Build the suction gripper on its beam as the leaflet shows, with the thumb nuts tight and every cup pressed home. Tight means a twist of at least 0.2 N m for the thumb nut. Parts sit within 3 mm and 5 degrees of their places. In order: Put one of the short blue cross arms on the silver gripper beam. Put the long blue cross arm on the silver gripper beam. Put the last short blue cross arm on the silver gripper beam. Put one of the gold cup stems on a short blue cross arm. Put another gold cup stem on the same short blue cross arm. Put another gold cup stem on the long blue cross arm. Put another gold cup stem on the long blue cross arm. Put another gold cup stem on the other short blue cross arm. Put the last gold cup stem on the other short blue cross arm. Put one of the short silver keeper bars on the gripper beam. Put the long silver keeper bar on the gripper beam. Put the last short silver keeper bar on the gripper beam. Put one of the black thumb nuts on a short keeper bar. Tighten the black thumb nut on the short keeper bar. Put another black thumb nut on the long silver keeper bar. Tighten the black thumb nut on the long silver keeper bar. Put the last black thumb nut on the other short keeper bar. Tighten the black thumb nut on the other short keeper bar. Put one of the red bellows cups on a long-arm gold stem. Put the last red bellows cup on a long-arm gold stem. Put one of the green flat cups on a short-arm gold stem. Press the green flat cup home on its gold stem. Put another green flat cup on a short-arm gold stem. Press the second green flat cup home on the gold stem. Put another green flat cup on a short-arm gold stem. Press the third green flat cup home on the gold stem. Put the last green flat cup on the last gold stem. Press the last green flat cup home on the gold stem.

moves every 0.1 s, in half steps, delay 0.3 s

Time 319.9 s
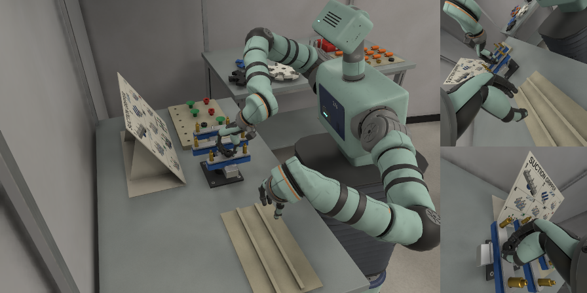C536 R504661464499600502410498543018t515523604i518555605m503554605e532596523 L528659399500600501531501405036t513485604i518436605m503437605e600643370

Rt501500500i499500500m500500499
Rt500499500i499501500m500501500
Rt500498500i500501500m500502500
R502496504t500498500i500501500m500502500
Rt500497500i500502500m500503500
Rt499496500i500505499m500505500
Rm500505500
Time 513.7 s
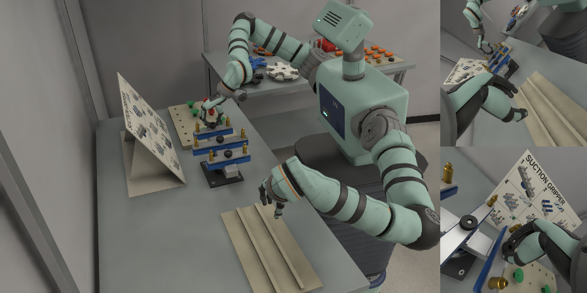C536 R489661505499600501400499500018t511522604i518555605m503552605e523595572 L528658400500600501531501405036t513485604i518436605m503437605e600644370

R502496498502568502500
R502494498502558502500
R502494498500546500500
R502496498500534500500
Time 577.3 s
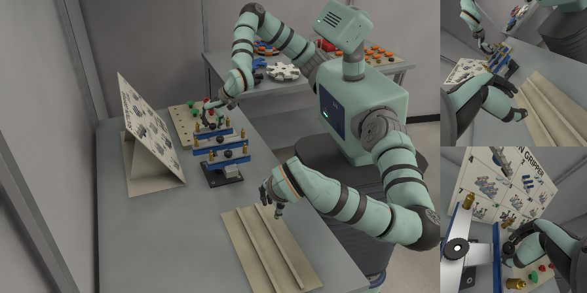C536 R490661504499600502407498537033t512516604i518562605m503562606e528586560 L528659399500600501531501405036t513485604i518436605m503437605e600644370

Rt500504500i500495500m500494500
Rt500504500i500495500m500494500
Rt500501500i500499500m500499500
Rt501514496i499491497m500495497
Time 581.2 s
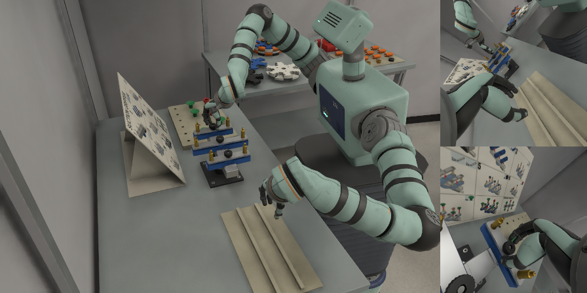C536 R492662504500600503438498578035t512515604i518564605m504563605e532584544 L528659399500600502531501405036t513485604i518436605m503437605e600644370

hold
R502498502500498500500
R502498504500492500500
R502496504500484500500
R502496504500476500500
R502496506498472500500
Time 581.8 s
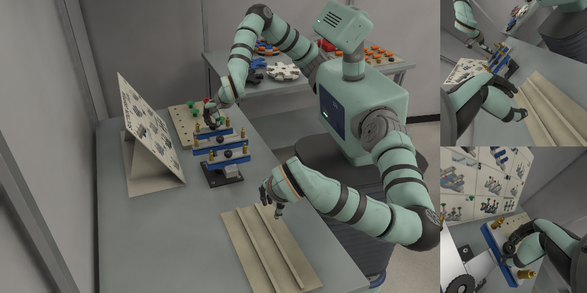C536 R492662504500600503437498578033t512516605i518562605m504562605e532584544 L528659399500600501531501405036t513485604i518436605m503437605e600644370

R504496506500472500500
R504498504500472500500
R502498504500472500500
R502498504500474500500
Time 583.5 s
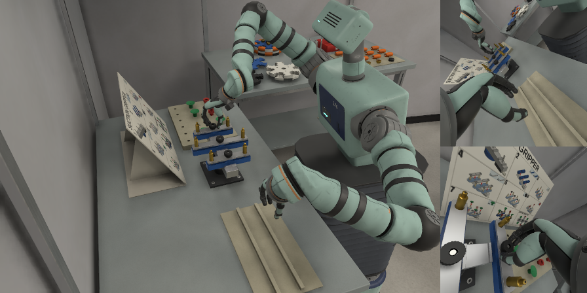C536 R491661505499600502410498544022t516522605i518557606m504556605e529584558 L528659399500600501531501405036t513485604i518436605m503437605e600644370

Rt507530486m502489493
Rm502495496
Ri496482493m501501500
Rt507528487i496481493m500502501
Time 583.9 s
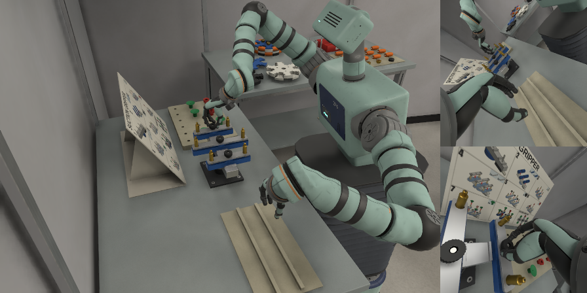C536 R492661506499600503410498544012t517525605i520556605m502543598e529585558 L528658399500600501531501405036t513485604i518436605m503437605e600644370

hold
Rt505528487
R494498500500504500500e494508498
R494498500500518500500
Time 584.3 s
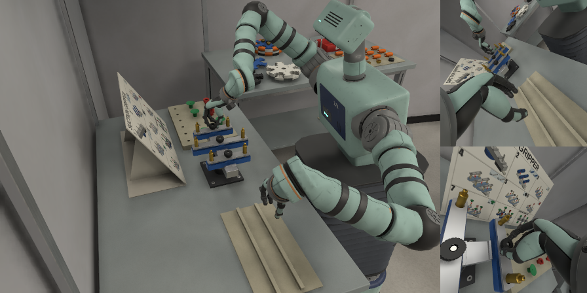C536 R492661506499600503410498544010t519526605i521558606m504539595e529585558 L528658399500600501531501405036t513485604i518436605m503437605e600644370

R494498500498532500500
R494500500500538502500
R494500502500540502500t508528487
R494500502500540500500t508528487
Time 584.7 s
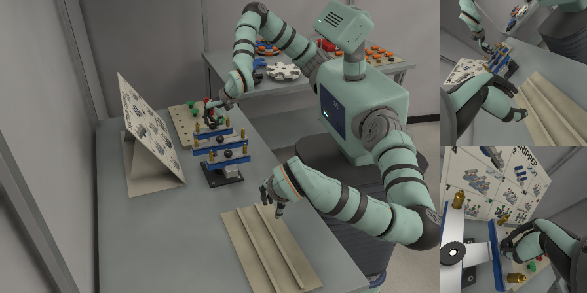C536 R492661505499600502416498555010t517526605i521558605m503540596e529584555 L528658399500600501531501405036t513485604i518436605m503437605e600644370

R494500502500536500500t509528487
R494500502500524502500t509528487m500498499
Rt510528487
Rt511528487
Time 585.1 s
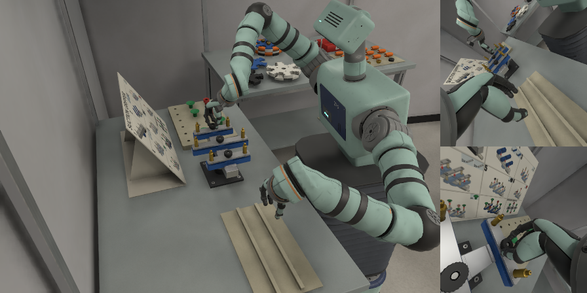C536 R493662505500600503432498574011t517526605i521557605m503541596e531583548 L528658399500600501532501405036t513485604i518436605m503437605e600644370

Rt512528487
Rt510522491i497486495
Rt503508498i499495499m500499500
Rt498500500i500501500m500501500
Rt499499499i500502500m500502500
Rt500499500i500502500m499503501
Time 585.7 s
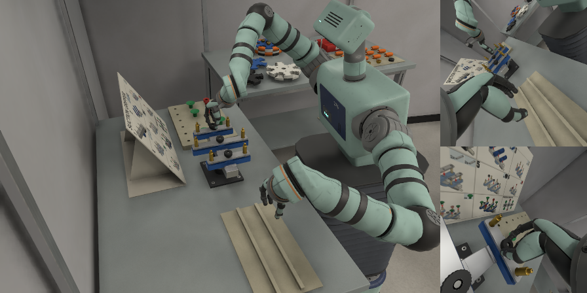C536 R493662505500600503437498578011t518525605i521557605m503541596e532583545 L528658399500600501531501405036t513485604i518436605m503437605e600644370

Rt500499499i500503500m499504501
Rt500495500i500505500m498510504
Rt498491499i498506500m498518507
Rt497494500i497503500m500524509
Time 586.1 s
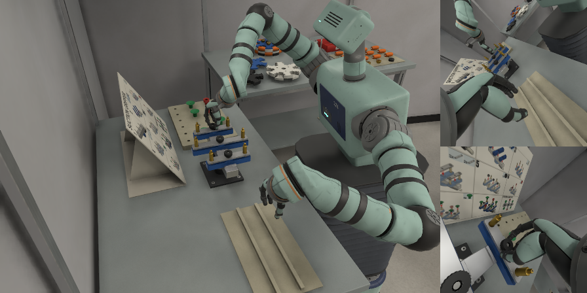C536 R493662505500600503438498578015t516522605i521559605m503541595e532583545 L528658399500600501531501405036t513485604i518436605m503437605e600644370

Rt497498500i497499500m501523508
Rm502507503
Rm501499501
Rm501495500
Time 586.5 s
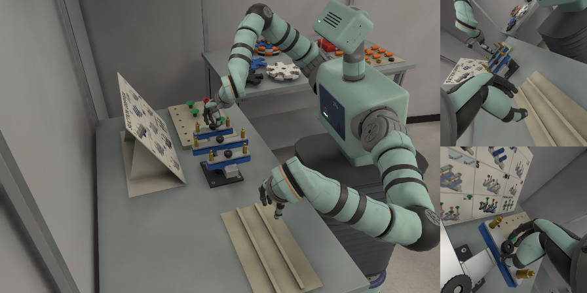C536 R492662505500600503438498578034t514515604i519564605m502560603e532583545 L528659399500600501532501405036t513485604i518436605m503437605e600644370

R504496502
hold
R502498504
hold
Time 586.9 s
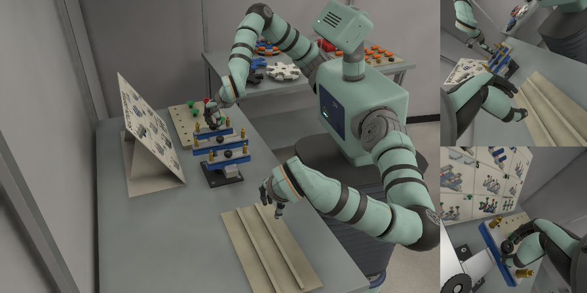C536 R492662505500600503438497578033t513516605i518562605m503562605e532583545 L528658399500600501531501405036t513485604i518436605m503437605e600644370

hold
hold
R502490502t500497500i500503500m500504500
R502482502
R502470502i500503500
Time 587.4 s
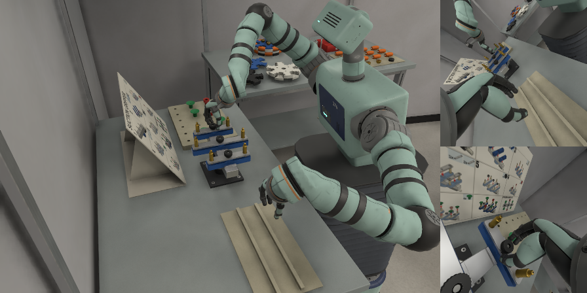C536 R493662505500600503438497578033t513516605i518562605m504562605e532583545 L528658399500600501531501405036t513485604i518436605m503437605e600644370

R502456502
R502442508
R500438516500498500500
R501454524500488500500
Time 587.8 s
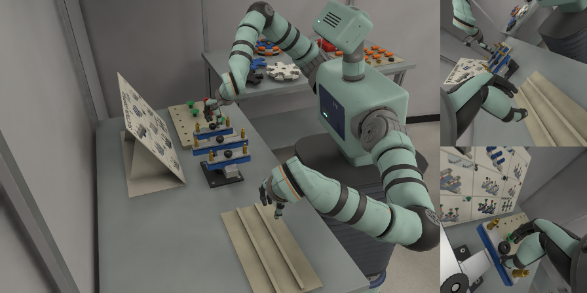C536 R493658505500600503438498578039t513514604i518565605m503566605e533581546 L528659399500600501531501405036t513485604i518436605m503437605e600644370

R501476530500478500500
R499490536500472500500
R499496540500468500500
R499498544500466500500e486516576
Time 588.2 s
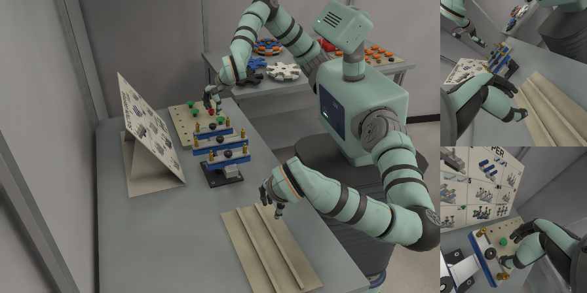C536 R492647508499600503433498574039t513513604i518565605m503566605e537576554 L528659399500600502531501405036t513485604i518436605m503437605e600644370

R499500548500466500500
R499502550500466500500
R497502548500466500500
R497500548500468500500
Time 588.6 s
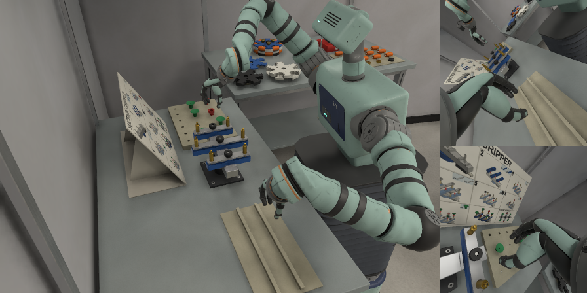C536 R491646516499600502419498558039t513513605i518565605m503566605e536578566 L528659399500600502531501405036t513485604i518436605m503437605e600644370

R497500550500468500500
R497500552500466500500
R497500550500466500500
R499502550500466498500
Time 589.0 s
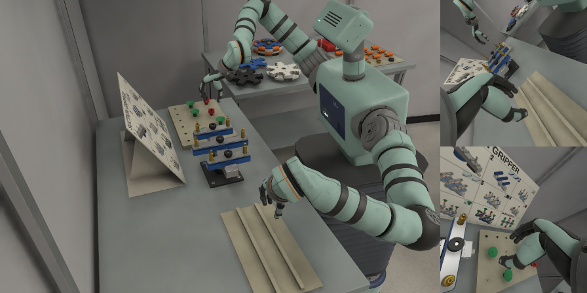C536 R490647528498600502405497532039t513513605i518565605m503566605e536585589 L528659399500600502531501405036t513485604i518436605m503437605e600644370

R499504550500466498500
R499502550500466500500
R499500552500466500500
R499500550500466500500
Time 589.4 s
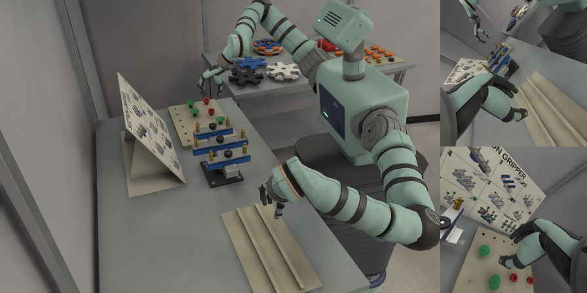C536 R488648537498600502400498509039t513513605i518565605m503566605e540592602 L528658399500600502531501405036t513485604i518436605m503437605e600644370

R499500548500466500500
R499500548500466500500
R499502548502466500500
R497502546502466500500
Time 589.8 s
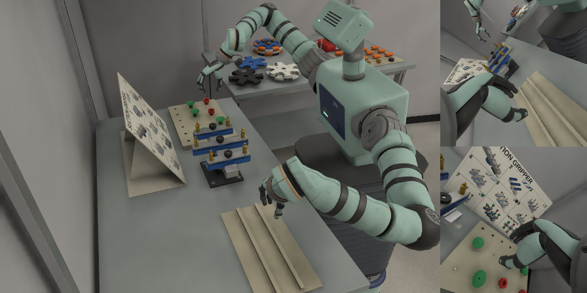C536 R487648549497600501402498480039t513513605i518565605m503566605e550602618 L528658399500600501531501405036t513485604i518436605m503437605e600644370

R497504544500466500500
R499504540500466500500
R499504536500466500500
R499506532500466500500
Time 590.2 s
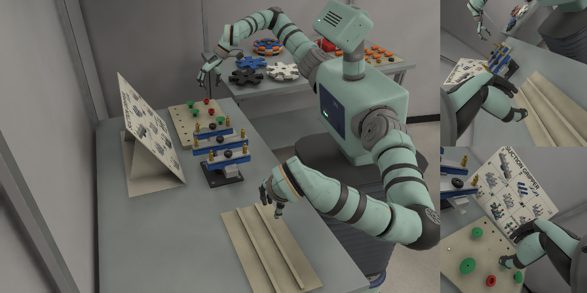C536 R486649558497600501409498458039t513513605i518565605m503566605e556606623 L528658400500600501531501405036t513485604i518436605m503437605e600644370

R499508528500468500500
R499518532500474500500
R499530536500480500500
R501546532502488500500
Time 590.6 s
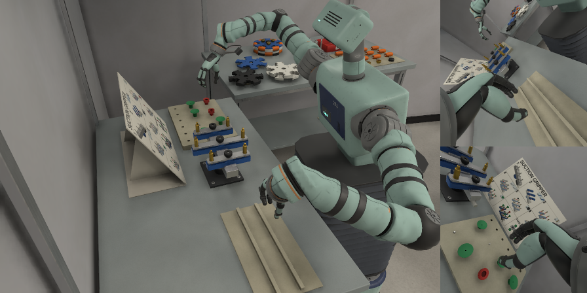C536 R484651566497600499425498434039t513513605i518565605m503566605e561609627 L528658400500600501531501405036t513485604i518436605m503437605e600644370

R503558526
R502562516
R502562506
R504560500
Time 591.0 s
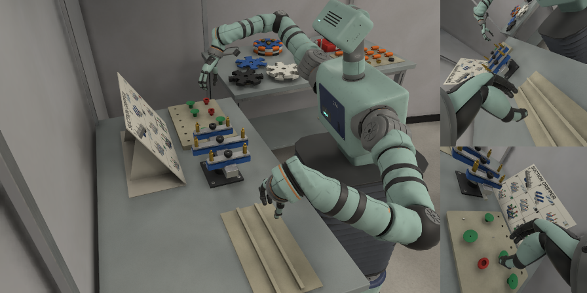C536 R484660573497600500434498425040t513513605i518565605m503566605e563612628 L528658400500600501531501405036t513485604i518436605m503437605e600644370

R504552500
R504540500
R504530500
R502524500
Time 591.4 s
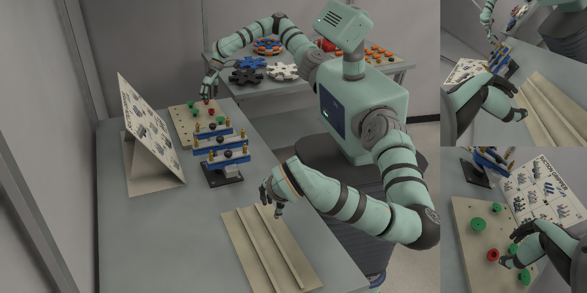C536 R484674574498600500434498425040t513513605i518565605m503566605e561613628 L528658400500600501532501405036t513485604i518436605m503437605e600644370

R502520500
R502520500
R502520500
R502516500
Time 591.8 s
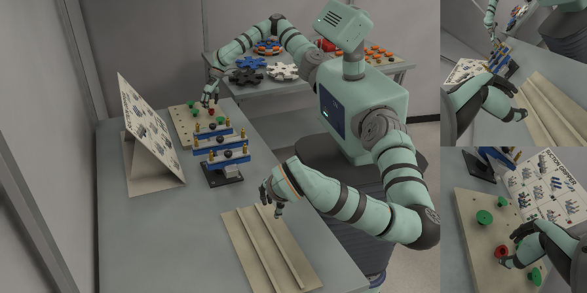C536 R484681574497600500434498425040t513513605i518565605m503566605e559614627 L528658400500600501531501405036t513485604i518436605m503437605e600644370

R502512500
R502506500
hold
hold
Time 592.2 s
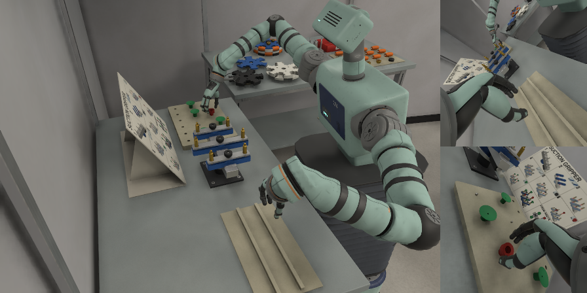C536 R484686574498600500434498425040t513513605i518565605m503566605e558615627 L528658400500600501531501405036t513485604i518436605m503437605e600644370

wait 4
R500498500
hold
R500498500
hold
hold
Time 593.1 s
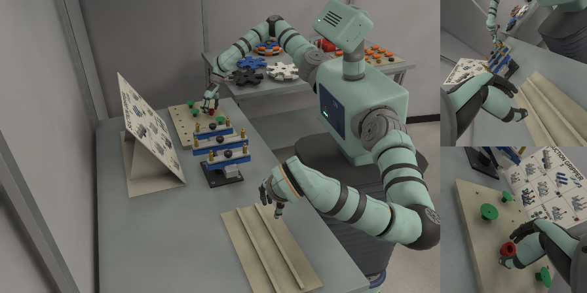C536 R484687574497600500434498425040t513513605i518565605m503566605e558615627 L528658400500600501531501405036t513485604i518436605m503437605e600644370

R502498502
R502500502
R500502504
R500502504
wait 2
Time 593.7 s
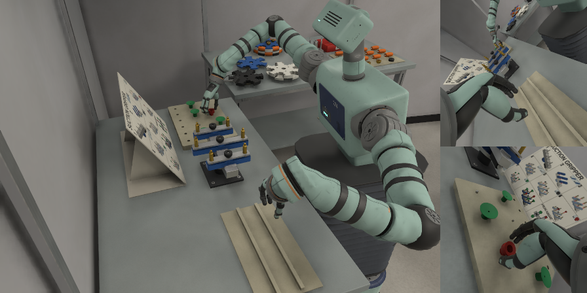C536 R483687574497600500434498425040t513513604i518565605m503566605e557615627 L528658400500600501531501405036t513485604i518436605m503437605e600644370

R502498500
hold
Rt501507500i500495500m500495500
Rt501508500i500496500m500496500
Rt501508500i500496500m500496500
Rt500506500i500496500m500496500
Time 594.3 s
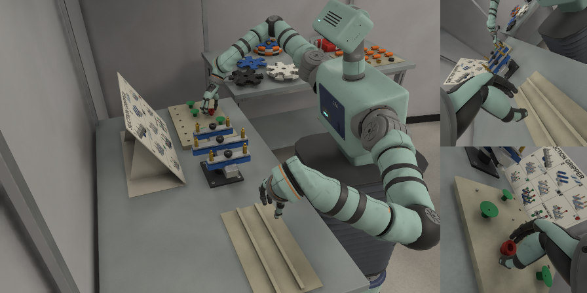C536 R483688574497600500434498425039t513513605i518565605m503566605e557615627 L528658400500600501531501405036t513485604i518436605m503437605e600644370

Rt500504500i500496500m500496500
Ri500496500m500496500
Rt500504500i500496500m500496500
Rt500506499
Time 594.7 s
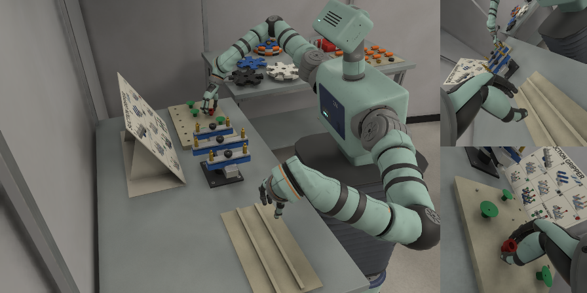C536 R483688574497600500434498425026t514522605i518561605m504561605e557615627 L528658400500600501531501405036t513485604i518436605m503437605e600644370

Rt500507499i499496500m500496500
Rt500506499i499495499m500495499
Ri499494499m500494499
Rt499505499i500493498m500494498
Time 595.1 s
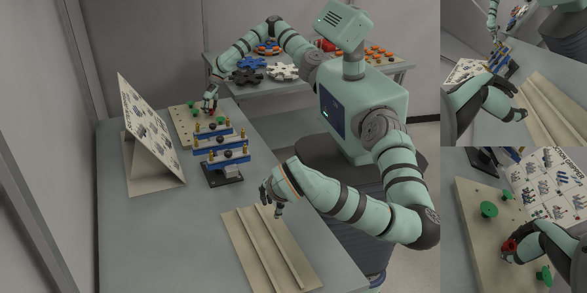C536 R483688574497600500434498425023t514522605i518559606m503557606e557615627 L528658400500600501531501405036t513485604i518436605m503437605e600644370

hold
hold
R502492500
R502486500
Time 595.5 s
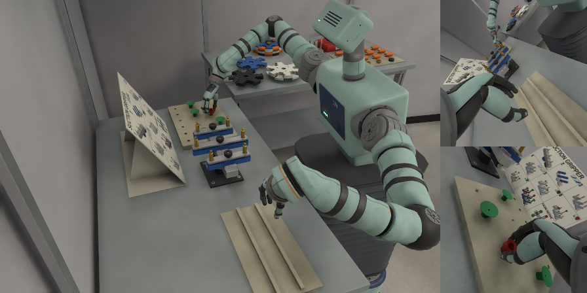C536 R483688574497600500434498425022t513521605i517557606m503555606e557615627 L528658400500600501531501405036t513485604i518436605m503437605e600644370

R502484502
R502480502
R502474502
R502466502
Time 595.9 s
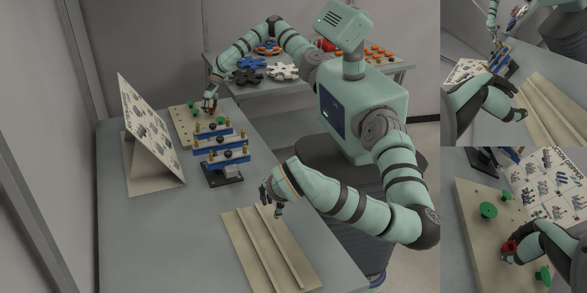C536 R483686574497600500434498425022t513520605i518556605m503554605e558615627 L528658400500600501531501405036t513485604i518436605m503437605e600644370

R502452500
R502438500
R504426498
R504418498
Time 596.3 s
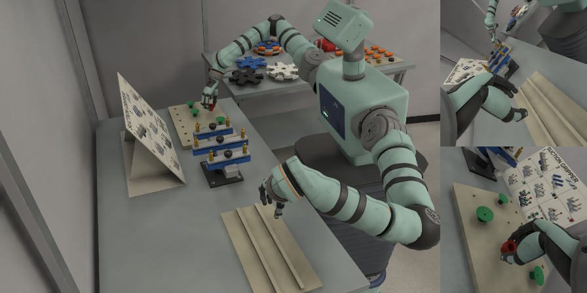C536 R483680575497600500434498425022t513520605i518556605m503554605e560614628 L528658400500600501531501405036t513485604i518436605m503437605e600644370

R502414498
R500414496
R500416482
R499420466500502500500
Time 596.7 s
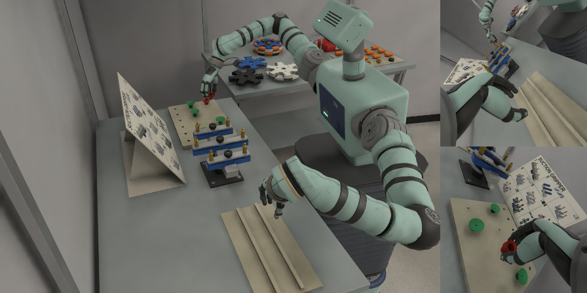C536 R483666574497600500434498425022t513520605i518556605m503554605e563612628 L528658400500600501531501405036t513485604i518436605m503437605e600644370

R497436444500508500500e469474479
R496454422498514502500e461470471
R496474410498514502500e455472465
R495490404498514502500
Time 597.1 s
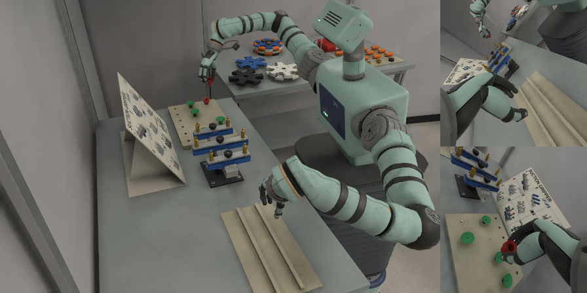C536 R483648570497600500434498425022t513520605i518556605m503554605e561610627 L528658400500600501532501405036t513485604i518436605m503437605e600644370

R493494402500514502500
R493496400498512502500
R493494400498512502500
R495492402498512502500
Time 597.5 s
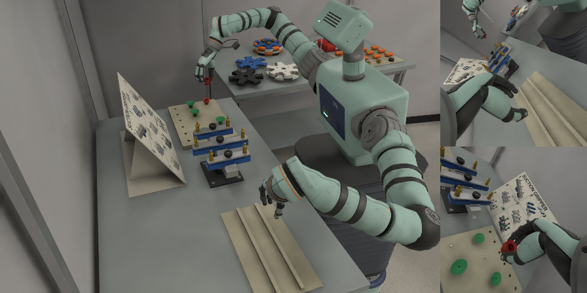C536 R481642552496600500426497433022t513520605i518555605m503554605e552604619 L528659399500600501531501405036t513485604i518436605m503437605e600644370

R495494402498514502500e454464423
R495496402498514504500
R493498402498512504500
R491498400498512502500
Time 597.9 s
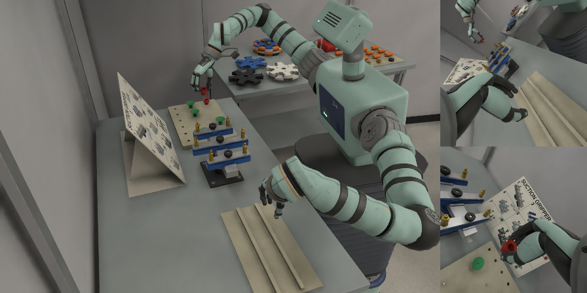C536 R480641530496600500420497440022t513520605i518555605m503554605e540597606 L528658399500600501531501405036t513485604i518436605m503437605e600644370

R491498402498514502500
R491498404498514502500
R494496410498512502500
R496496418498510502500e492492408
